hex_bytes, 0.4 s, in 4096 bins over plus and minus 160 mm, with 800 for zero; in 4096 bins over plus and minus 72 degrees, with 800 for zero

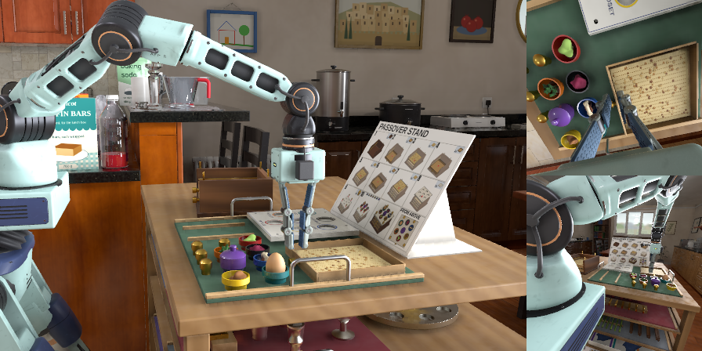R 69 313 1054, 0 100 0, 96 0 27, 17. Base. Camera 376, 0 17 98, 100 -1 0

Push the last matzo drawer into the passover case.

80780490C7FF80180DE01800800800
